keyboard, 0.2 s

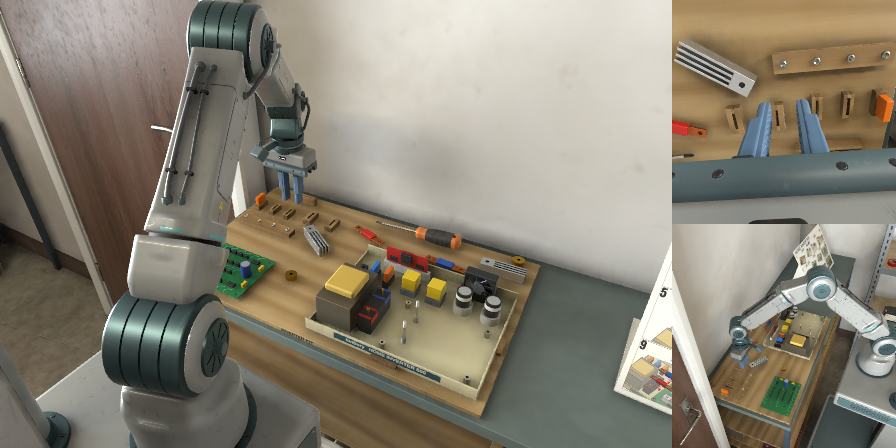R -113 602 969, 0 100 0, -86 0 51, 23. Base. Camera 702, -1 57 82, 100 2 0

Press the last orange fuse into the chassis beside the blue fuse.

> a31 f3 w33
